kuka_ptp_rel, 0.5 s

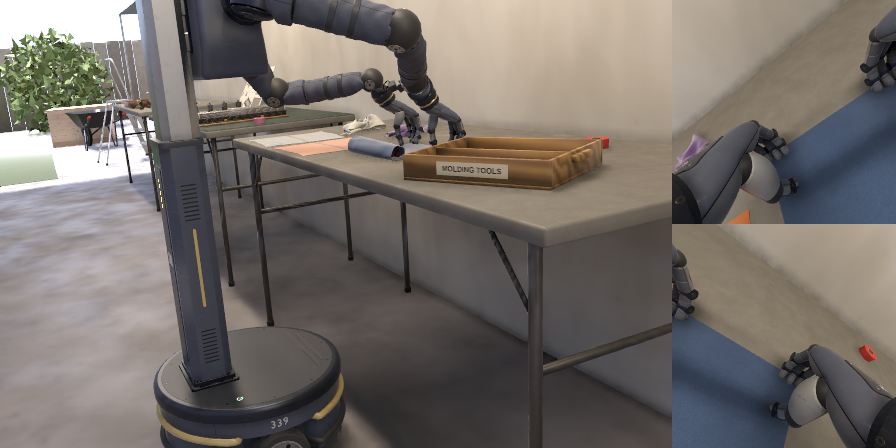R joints 70 28 -101 81 37 -51 81, 621 -106 815, -1 7 -100, 100 -3 -2, 33, tips 15 23 125, 22 72 125, 4 70 125, -12 72 121, -27 74 109. L joints 37 17 -47 80 17 -66 44, 619 85 816, -2 -7 -100, -100 3 1, 34, tips 15 -22 125, 21 -71 125, 4 -71 125, -13 -72 122, -27 -74 109. Torso joints 738. Base. Camera -417 -1678 1086, 39 89 -25, 91 -42 -8

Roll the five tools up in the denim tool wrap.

R: PTP_REL {A1 -0.30, A2 0.63, A3 0.09, A4 1.58, A5 -1.83, A6 -0.69, A7 1.42}
R: GRIP(26.1)
R: SET_thumb({thumb_x 0.0, thumb_y 3.1, thumb_z 0.0})
R: SET_index({index_x -0.6, index_y -4.6, index_z -0.2})
R: SET_middle({middle_x 0.0, middle_y -4.7, middle_z -0.9})
R: SET_ring({ring_x 0.0, ring_y -1.7, ring_z 0.0})
R: SET_little({little_x -0.1, little_y -1.6, little_z 0.0})
L: PTP_REL {A1 -0.76, A2 0.47, A3 -0.10, A4 1.56, A5 -0.94, A6 0.01, A7 0.67}
L: GRIP(10.0)
L: SET_thumb({thumb_x 1.0, thumb_y -17.9, thumb_z -4.5})
L: SET_index({index_x 0.0, index_y 8.8, index_z -2.1})
L: SET_middle({middle_x 0.0, middle_y 6.2, middle_z -2.1})
L: SET_ring({ring_x 0.0, ring_y 6.4, ring_z 0.0})
L: SET_little({little_x 0.0, little_y 6.3, little_z 0.0})
